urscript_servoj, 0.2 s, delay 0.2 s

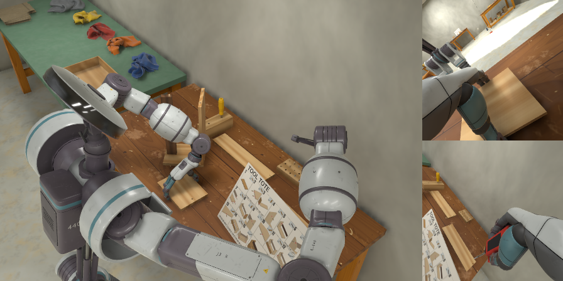R joints 128 73 -103 110 89 -63 20, 659 -359 503, 0 0 -100, 94 35 0, 34, tips 8 29 151, 32 80 153, 7 88 154. L joints 88 44 -113 94 105 -82 -140, 497 252 16, 0 -6 -100, 100 -7 0, 119, tips 22 23 145, 30 -143 144, 6 -142 147. Torso joints 542. Base. Camera -249 -894 1500, 47 58 -66, 77 -64 -1
servoj([2.2324, 1.2668, -1.7977, 1.9266, 1.5519, -1.0928, 0.3413]) # right
rq_move(181) # right
set_thumb([0.008, 0.029, 0.151]) # right
set_index([0.032, 0.080, 0.153]) # right
set_middle([0.007, 0.088, 0.154]) # right
servoj([1.5277, 0.7721, -1.9700, 1.6320, 1.8336, -1.4242, -2.4478]) # left
rq_move(0) # left
set_thumb([0.022, 0.023, 0.145]) # left
set_index([0.030, -0.143, 0.144]) # left
set_middle([0.006, -0.142, 0.147]) # left
set_torso([0.542])
set_base([0.000, 0.000, 0.0000])

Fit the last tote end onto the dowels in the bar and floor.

servoj([2.2353, 1.2670, -1.7961, 1.9280, 1.5516, -1.0960, 0.3422]) # right
rq_move(214) # right
set_thumb([0.021, 0.076, 0.134]) # right
set_index([0.030, 0.054, 0.142]) # right
set_middle([0.007, 0.067, 0.146]) # right
servoj([1.5950, 0.8096, -1.9610, 1.7053, 1.8720, -1.4551, -2.3924]) # left
set_thumb([0.022, 0.010, 0.149]) # left
set_index([0.030, -0.137, 0.146]) # left
set_middle([0.006, -0.134, 0.149]) # left
set_base([0.000, 0.000, 0.0001])
